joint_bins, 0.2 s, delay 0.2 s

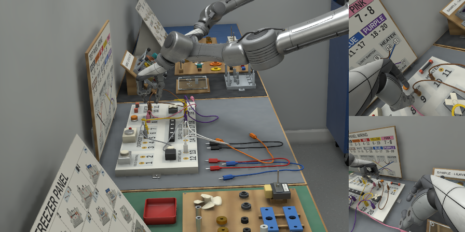R joints 49 78 -62 96 112 -27 19, 673 -371 151, -5 62 -79, 100 7 0, 12, tips 16 31 123, 18 71 124, 7 47 80, -11 43 71. L joints 72 8 -70 53 41 -54 55, 810 -100 95, 2 -3 -100, -97 25 -3, 11, tips 15 -31 134, 16 -70 136, 7 -47 80, -11 -44 71. Torso joints 803. Base. Camera 665 1831 734, 3 -94 -34, -100 -2 -5

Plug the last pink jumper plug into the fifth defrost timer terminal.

131 125 112 135 64 127 171 30 128 128 128 128 128 128 128 128 128 128 128 128 129 134 141 146 148 110 149 27 128 128 128 128 128 128 128 128 128 128 128 128 128 128 128 128
